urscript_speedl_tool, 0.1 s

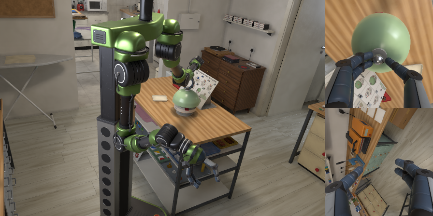R 235 708 764, 52 78 -35, -73 62 30, 72, tips 0 -45 145, 12 44 147, -12 44 147. L 286 847 2022, 7 100 -1, -99 7 14, 27, tips 0 23 145, 12 -21 146, -12 -21 147. Base. Camera 1093, 4 47 88, 100 -9 0

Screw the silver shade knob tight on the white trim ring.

speedl(in_tool([0.000, 0.000, 0.000, 0.00, 0.00, 0.00]), a=5) # right
rq_move(110) # right
set_thumb([0.000, 0.000, 0.000]) # right
set_index([0.000, 0.000, 0.000]) # right
set_middle([0.000, 0.000, 0.000]) # right
speedl(in_tool([0.000, 0.000, 0.000, 0.00, 0.00, 0.00]), a=5) # left
rq_move(216) # left
set_thumb([0.000, -0.025, 0.000]) # left
set_index([0.000, 0.021, 0.000]) # left
set_middle([0.000, 0.026, 0.000]) # left
set_base([0.000, 0.000, 0.00])
